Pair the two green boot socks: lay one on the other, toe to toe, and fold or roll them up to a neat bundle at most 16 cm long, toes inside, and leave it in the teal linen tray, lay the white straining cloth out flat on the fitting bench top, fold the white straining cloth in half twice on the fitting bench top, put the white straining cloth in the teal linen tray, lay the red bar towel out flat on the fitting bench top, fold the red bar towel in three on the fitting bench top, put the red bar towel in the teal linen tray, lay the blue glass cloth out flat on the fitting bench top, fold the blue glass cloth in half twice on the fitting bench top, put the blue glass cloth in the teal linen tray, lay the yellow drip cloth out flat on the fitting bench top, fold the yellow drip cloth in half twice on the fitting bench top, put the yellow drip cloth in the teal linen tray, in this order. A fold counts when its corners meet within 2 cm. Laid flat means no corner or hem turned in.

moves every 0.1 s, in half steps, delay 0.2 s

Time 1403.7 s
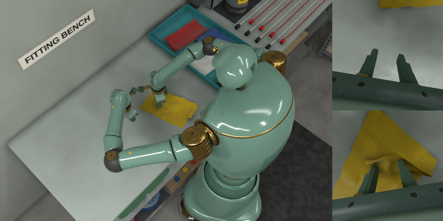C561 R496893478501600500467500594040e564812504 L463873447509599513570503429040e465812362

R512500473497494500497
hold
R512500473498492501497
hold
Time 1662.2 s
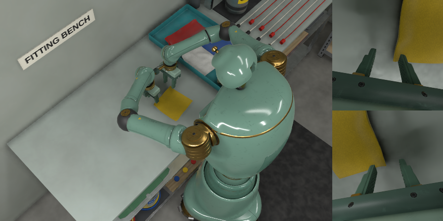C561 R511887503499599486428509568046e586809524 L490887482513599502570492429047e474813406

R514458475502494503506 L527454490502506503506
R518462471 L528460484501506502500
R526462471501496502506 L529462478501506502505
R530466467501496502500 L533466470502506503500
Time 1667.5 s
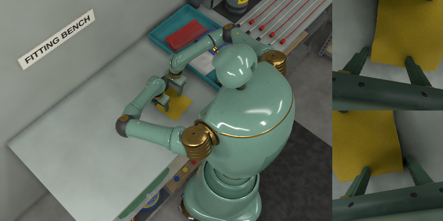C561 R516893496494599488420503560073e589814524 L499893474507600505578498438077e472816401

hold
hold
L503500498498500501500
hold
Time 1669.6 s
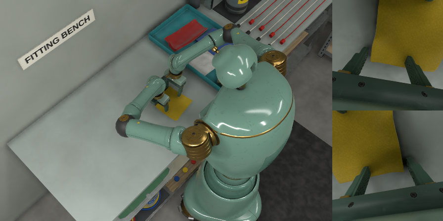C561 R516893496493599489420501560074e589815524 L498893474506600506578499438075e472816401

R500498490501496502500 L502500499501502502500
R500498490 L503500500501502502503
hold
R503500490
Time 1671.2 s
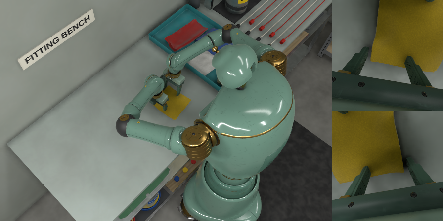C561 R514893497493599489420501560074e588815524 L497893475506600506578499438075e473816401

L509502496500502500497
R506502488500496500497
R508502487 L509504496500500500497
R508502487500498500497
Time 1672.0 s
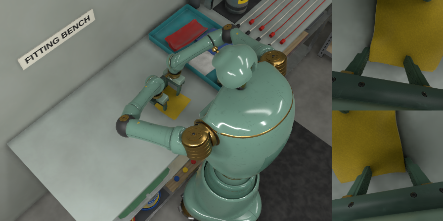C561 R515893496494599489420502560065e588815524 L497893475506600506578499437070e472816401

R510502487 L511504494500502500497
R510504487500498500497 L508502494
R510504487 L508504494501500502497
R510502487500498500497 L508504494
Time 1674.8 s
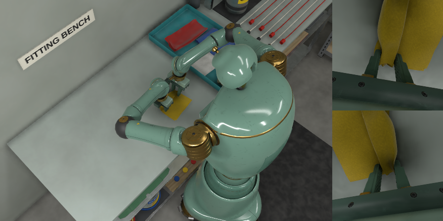C561 R520893492493599489420501560022e592815525 L503893471506600506578499438028e472816400

L503506498500500503497
R505504496501500502497
L502506496500500500497
R503506498502500499497
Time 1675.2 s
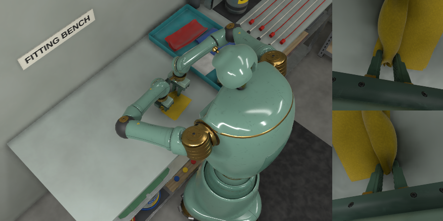C561 R520893492493599488420501560017e592815525 L503893471505600506578500438023e472816400

L503506498500500500497
R502504496502498499497
L500506497500500503497
R504504495501500502497
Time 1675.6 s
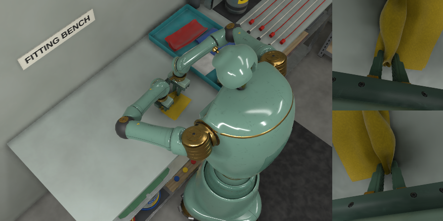C561 R520893492493599489420501560014e592815525 L503893471506600506578499438018e472817400

L502506496501500502497
R503506498500498500497
L503506498498500501497
hold
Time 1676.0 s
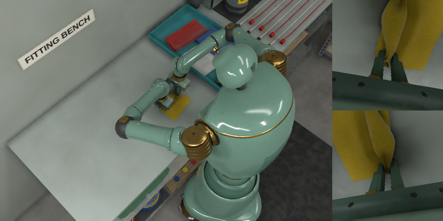C561 R521893492493599489420501560010e592815525 L503893471506600507578500438014e472816399

L502506496498502501497
hold
L500506497500500500497
R505506496501500502505 L502506499500500500505
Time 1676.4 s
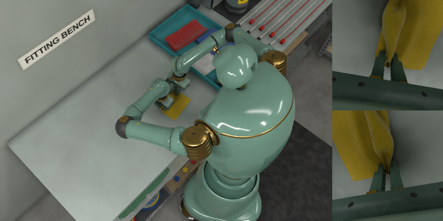C561 R520893492493599489420501560010e592815525 L503893470506600506578499437013e472816400

R503504498 L502506499501500502503
R500504497502500499505 L500506500
R499504498 L499506498498500501504
R499504498500498500505 L497504500498500501508
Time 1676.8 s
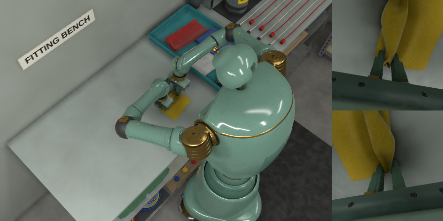C561 R520893492493599489420501560020e592815525 L503893471506600507578500438016e472816400

R499504498 L496506501
R499504498501500502506 L498504501501500502504
R499504498 L500504500
R499504498500498500505 L499506498500500500504
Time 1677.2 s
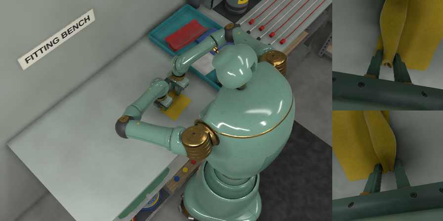C561 R519893493493599489420501560032e591815525 L502893471506600506578499438028e472816400

R499504498 L497506500
R499504498501498502505 L497504500500500503505
R498502497 L498506501
R498504497503500500506 L498506501500500503504
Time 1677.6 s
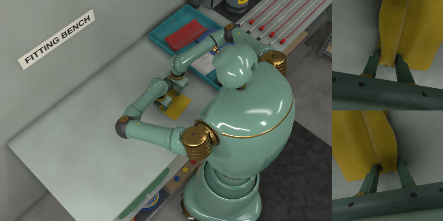C561 R518893494493599488420502560042e591815525 L501893472506600506578499438037e472816400

R498504497 L497504500
R500502497500498500505 L497504500500502500504
R500502497 L498504501
R500504497501498502505 L500504500501500502504
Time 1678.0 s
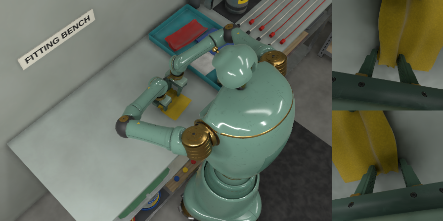C561 R517893494493599489420501560053e590815524 L500893472505600506578500438045e472816400

R499502496 L500504500
R499502496500498500506 L500506500498500501504
R498504497 L498504501
R499502496501498502505 L498504501501500502504
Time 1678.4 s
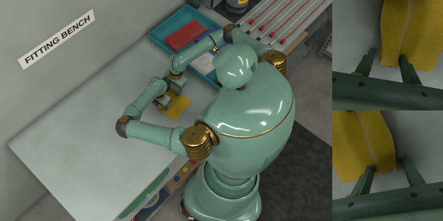C561 R516893495493599489420501560065e590815524 L500893473506600506578499438054e472816400

R498502494
R498502491 L500504500
L500504500
hold
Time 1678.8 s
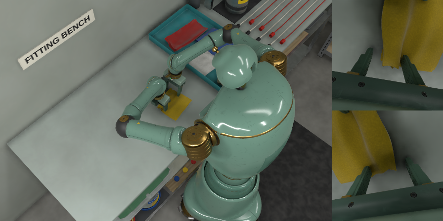C561 R515893496493599489420501560070e589815524 L499893474506600506578499438058e472816401

hold
L504500499
L504494499
L505486496
L505480496500500500497
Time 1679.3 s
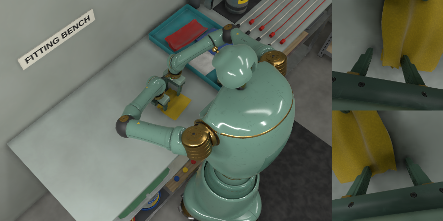C561 R515893496493599489420501560070e589815524 L499893474506600506578499438058e472816401

L505478496
L506478495500502500497
L512482489
L518486484497500500497
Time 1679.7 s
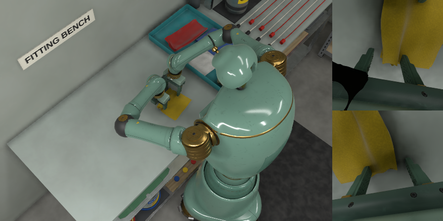C561 R515893496493599489420501560070e589815524 L499889474506600506578499438055e471814400

L518496484
L515508486499500498497
L510512490
L504512495500500500497
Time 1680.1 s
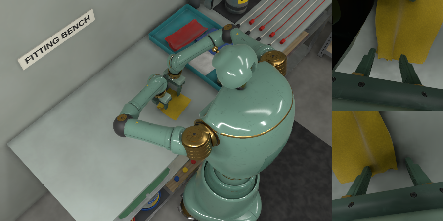C561 R515893496493599489420501560070e589815524 L501886471506600506578498438049e470812399

hold
L502504499498500501497
hold
L503500498498500501497
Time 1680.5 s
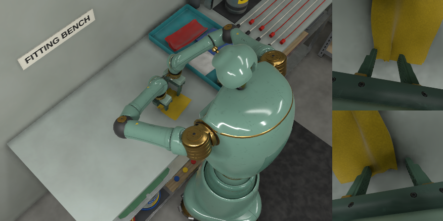C561 R515893496493599489420502560070e589815524 L502888470508600506578498438043e471814399

hold
L503502498501502502497
hold
hold
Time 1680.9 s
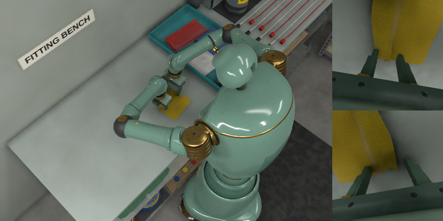C561 R515893496493599489420501560070e589815524 L501888470507600505578497438037e471814399

L505502496500500500503
L506508495
L508514494
L506518495
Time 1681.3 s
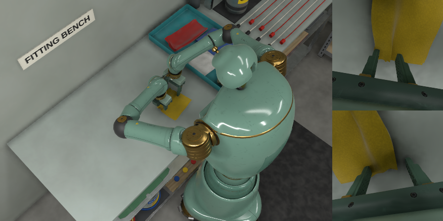C561 R515893496493599489420502560070e589815524 L502889470507600506578498437036e471814399

L503518498
L503518498498500501500
L503516498
L505516496
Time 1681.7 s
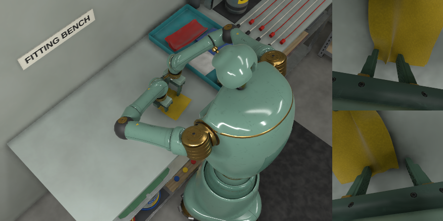C561 R515893496493599489420501560070e589815524 L502892470508600506578498437037e471816398

L505514496
L505508494
L505506494
L506506495
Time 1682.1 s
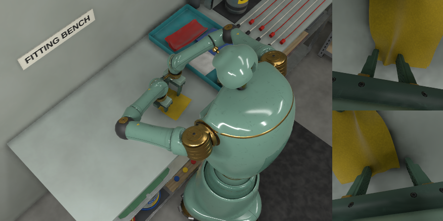C561 R515893496493599489420501560070e589815524 L502893470507600506579498438036e472816399

L506504495
hold
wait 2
L505506496500500500504
L503504498
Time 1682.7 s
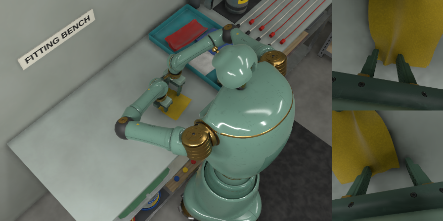C561 R515893496493599489420501560070e589815524 L502893470507600506578498438037e471816399

L500504497498500501506
hold
L500504500498500501503
L498504501
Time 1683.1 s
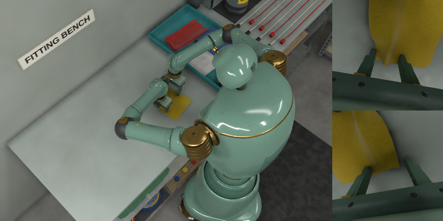C561 R515893496493599489420501560070e589815524 L502893470507600506578498438045e471816399

L498502501500500500504
L500502500
L500504500500500500504
L500504500
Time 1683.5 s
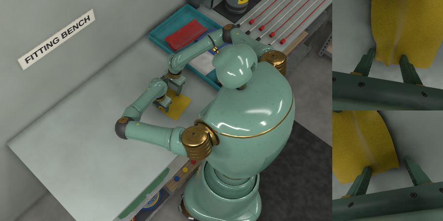C561 R515893496493599489420502560070e589815524 L501893471507600506578498438052e472817399

L500504500498500501504
L498504501
L498504501501500502504
L498504501
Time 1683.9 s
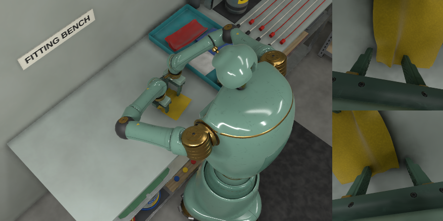C561 R515893496493599489420501560070e589815524 L501893471508600505578497438059e472817399

L498502501501502502504
L498504501
L501504502500502503503
L500504500
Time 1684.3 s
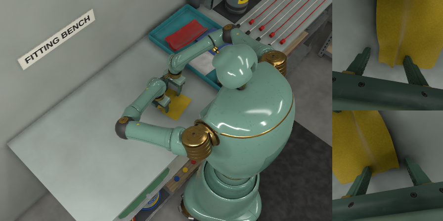C561 R515893496493599489420501560070e589815524 L500893472507600506578498438067e472817399

L501502502
hold
hold
hold
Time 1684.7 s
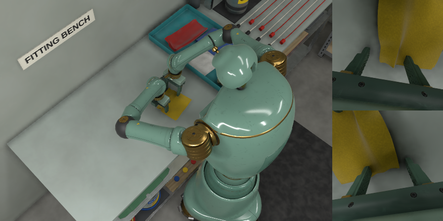C561 R515893496493599489420501560070e589815524 L499893473507600505578498437070e472817400

L503496498
L504488499502500499497
L504480499
L508476497500498500500
L513474490500498500497
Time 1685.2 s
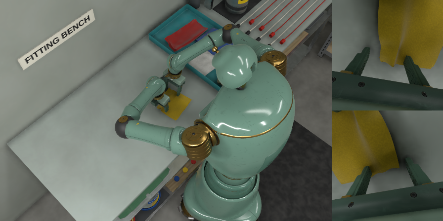C561 R515893496493599489420502560070e589815524 L499892473507600506578498438067e472816400

L515476484
L518490481499502498497
L518508484
L512518489497500500497
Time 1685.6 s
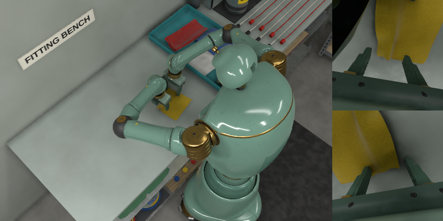C561 R515893496493599489420501560070e589815524 L501886471508599507579498438061e470813398

L505518494498500501500
L503510498498500501497
L502504499
L502500499501500502497
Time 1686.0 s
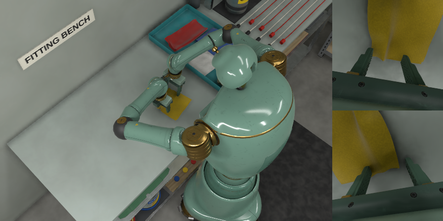C561 R515893496493599489420502560070e589815524 L502889469509599505579497438055e470814398

hold
L503502498500500500497
L503502498
L503502498498500501497
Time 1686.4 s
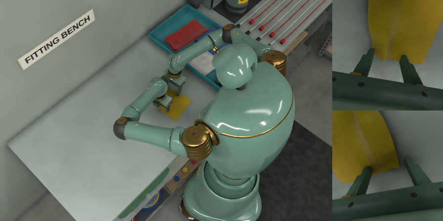C561 R515893496493599489420501560070e589815524 L502889469508599506579497438049e470815398

hold
L503500498498500501497
L505502496
L510508493501500502503
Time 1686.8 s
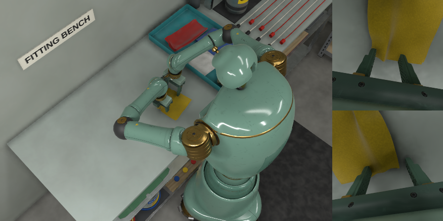C561 R515893496493599489420502560070e589815524 L502889469509599505579496438043e471815398

L514514489
L513516490
L508516494
L505516496
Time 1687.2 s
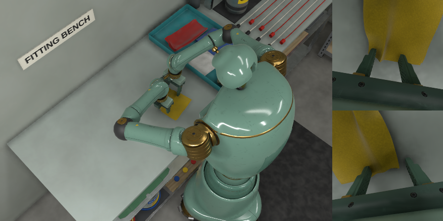C561 R515893496493599489420501560070e589815524 L504891468508599506579497438046e471816397

L503514498
hold
L504510495497502500500
L504508495
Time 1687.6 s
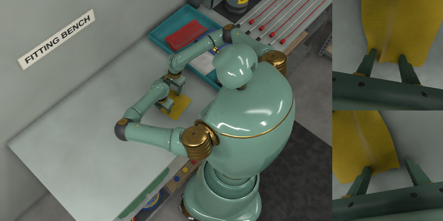C561 R515893496493599489420501560070e589815524 L504893468508599506579498439046e471817397

L505506496
hold
L505506496
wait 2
L504506495499500498504
L502506496
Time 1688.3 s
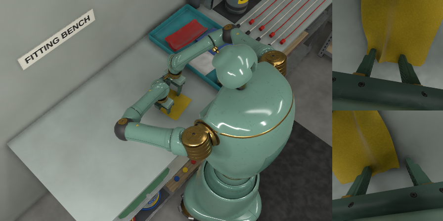C561 R515893496493599489420501560070e589815524 L504892468508600506578497438046e471817397

L500506500498500501506
L498506501498500501500
L498506501498500501504
L499504498
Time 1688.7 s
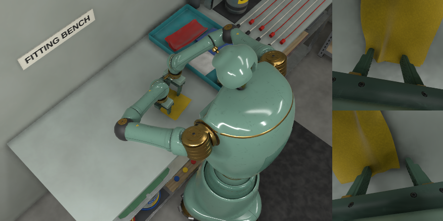C561 R515893496493599489420501560070e589815524 L504892468508600506579497438054e471817397

L499506498
hold
hold
hold
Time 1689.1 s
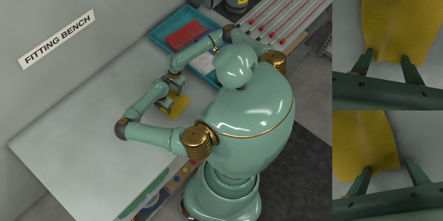C561 R515893496493599489420501560070e589815524 L503892469508600506579497438058e471817398

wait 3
L502506496501500502500
L503508498504500505500
L503508498502500506500
L502506496501502504500
hold
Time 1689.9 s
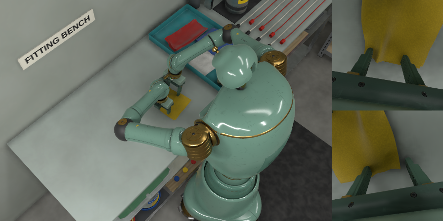C561 R515893496493599489420501560070e589815524 L503892469506599508579500438058e471817397

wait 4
L503508498
L503508498498500501500
L500506497
hold
